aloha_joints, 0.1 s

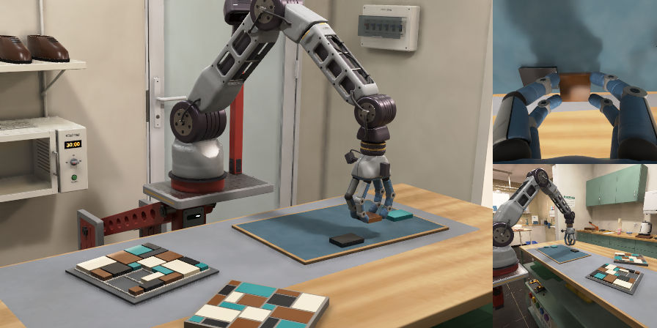R joints -12 36 97 0 47 -76, 855 123 71, 0 0 -100, 4 100 0, 41, tips 18 -28 146, 18 29 146, -18 29 146, -18 -28 146. Torso joints 405. Camera 1945 -1087 570, -77 59 -23, 60 80 2
[-0.211, 0.621, 1.690, 0.004, 0.828, -1.318, 0.32, 0.018, -0.028, 0.146, 0.018, 0.029, 0.146, -0.018, 0.029, 0.146, -0.018, -0.028, 0.146, 0.405]

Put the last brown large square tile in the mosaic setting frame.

[-0.131, 0.583, 1.742, 0.003, 0.814, -1.413, 0.20, 0.018, -0.017, 0.143, 0.018, 0.012, 0.141, -0.018, 0.013, 0.142, -0.018, -0.013, 0.142, 0.405]
